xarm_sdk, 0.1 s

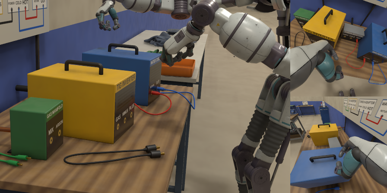R 769 -206 1134, -35 36 -87, 76 65 -4, 8, tips 24 38 133, 26 78 135, 8 54 93. L 542 319 1089, -28 -61 -74, -91 -7 40, 13, tips 24 -35 133, 26 -82 135, 9 -55 93. Base. Camera 900 1878 1382, -14 -95 -27, -99 13 5
right.set_servo_cartesian([769.3, -206.0, 1134.3, -177.3, -30.0, 129.3])
right.set_gripper_position(56)
right.move_thumb(24.3, 38.0, 133.4)
right.move_index(26.1, 78.4, 135.4)
right.move_middle(8.3, 54.2, 92.7)
left.set_servo_cartesian([541.6, 318.9, 1088.6, 151.5, -32.1, -69.5])
left.set_gripper_position(93)
left.move_thumb(24.4, -34.7, 133.5)
left.move_index(25.9, -81.7, 135.4)
left.move_middle(8.8, -54.6, 93.0)
base.move(0.0, 0.0, 0.0)

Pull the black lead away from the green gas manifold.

right.set_servo_cartesian([769.2, -205.4, 1134.5, -177.3, -29.9, 129.3])
right.set_gripper_position(55)
right.move_thumb(24.2, 38.0, 133.4)
right.move_index(26.4, 77.8, 135.5)
right.move_middle(8.4, 54.2, 93.2)
left.set_servo_cartesian([541.5, 319.4, 1088.6, 151.5, -32.2, -69.5])
left.set_gripper_position(96)
left.move_thumb(24.5, -34.7, 133.5)
left.move_index(25.5, -82.5, 135.5)
left.move_middle(8.8, -54.6, 93.1)
base.move(2.6, 15.4, -0.1)
